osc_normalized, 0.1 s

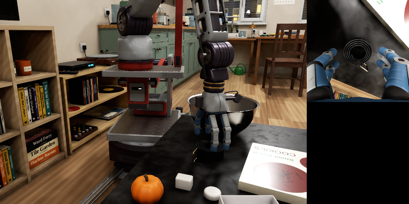R 717 311 512, 0 0 -100, 94 34 0, 102, tips 19 -59 147, 18 59 147, -18 59 147, -18 -59 147. Base. Camera 1446 229 827, -95 -13 -27, -13 99 0

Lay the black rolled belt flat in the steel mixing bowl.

[0.000, 0.000, -0.018, 0.000, 0.000, 0.000, -0.60, 0.000, 0.000, 0.000, 0.000, 0.000, 0.000, 0.000, 0.000, 0.000, 0.000, 0.000, 0.000, 0.000, 0.000, 0.000]
